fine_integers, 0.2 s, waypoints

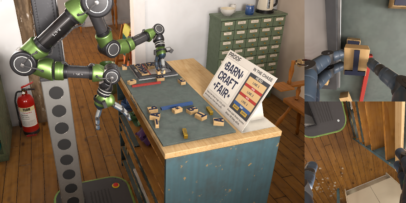R 107 -231 95, 27 -3 -96, 96 -11 27, 126, tips 0 -75 146, 12 74 147, -12 74 147. L 509 317 84, 0 1 -100, 3 -100 -1, 34, tips 0 27 145, 12 -25 147, -12 -24 147. Base. Camera -90 -1520 876, 25 85 -47, 96 -29 -1
10724,-23057,9500,21894,19452,2741,12610,0,-7487,14558,1152,7369,14672,-1151,7369,14672,50944,31683,8433,-31301,-464,11,3421,0,2687,14517,1152,-2459,14655,-1151,-2428,14653,0,0,0

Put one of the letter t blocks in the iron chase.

10803,-22393,9628,21859,19438,2674,12610,0,-7483,14560,1152,7360,14675,-1152,7360,14675,50965,32230,8220,-31396,-460,43,1972,0,1654,14229,1152,-1689,14469,-1152,-1536,14431,176,4436,-8
